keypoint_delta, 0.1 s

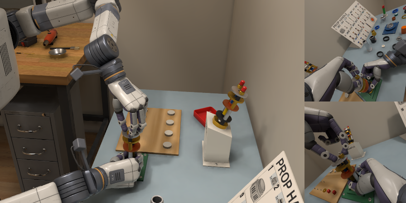R -57 611 745, 15 36 92, 99 -12 -12, 7, tips 22 31 124, 17 63 125, 6 43 72, -10 40 64, -21 39 58. L -61 508 734, 1 100 -2, -76 2 65, 16, tips 15 -32 124, 24 -63 126, 6 -62 126, -10 -40 64, -21 -39 58. Base. Camera 1475, 0 50 87, 100 -1 0

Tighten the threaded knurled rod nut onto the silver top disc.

R500511501494504499503504498t493499500i498500500m500500500r500500500l500500499 L502501497489500488513500516t500500500i500500500m500501500r500500502l500500501 B500500500
